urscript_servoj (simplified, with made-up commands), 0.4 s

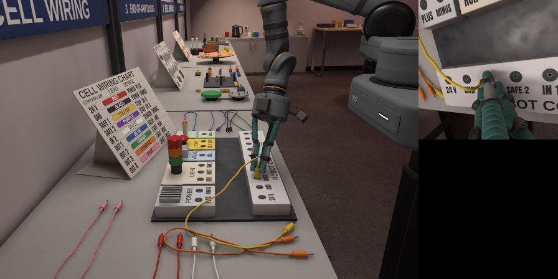R joints 95 -72 56 134 -59 -36 24, 347 -126 65, 22 43 -88, 51 -81 -27, 16. Torso joints 851. Base. Camera 474 678 475, 1 -93 -37, -100 0 -2
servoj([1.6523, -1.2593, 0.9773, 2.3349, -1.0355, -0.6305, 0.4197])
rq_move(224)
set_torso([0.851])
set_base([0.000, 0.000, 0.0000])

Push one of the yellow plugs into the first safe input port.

servoj([1.6504, -1.2530, 0.9711, 2.3387, -1.0434, -0.6284, 0.4230])
rq_move(200)
